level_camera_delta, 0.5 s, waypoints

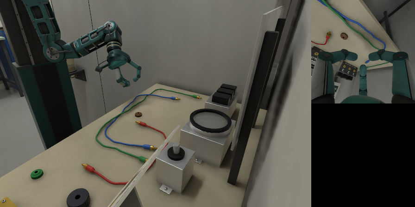R -110 326 778, 43 90 -10, 29 -3 96, 30, tips 0 -24 136, 20 12 137, -20 11 136. Base. Camera 429, 0 48 88, 100 1 0

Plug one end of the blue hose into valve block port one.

R500500500500500500501t500500501i499500500m500501500 B572506589
